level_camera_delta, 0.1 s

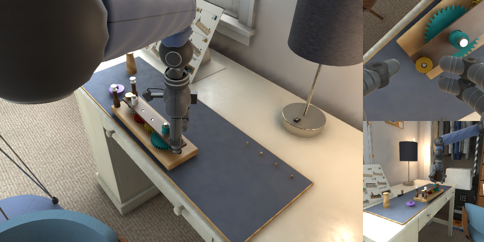R -15 598 615, 0 100 0, 8 0 100, 52, tips 0 -45 172, 15 29 160, -15 30 161. Base. Camera 701, -1 66 75, 100 1 0

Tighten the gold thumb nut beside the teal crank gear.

R499517500500500500487t500511486i500497500m500496500 B500500500
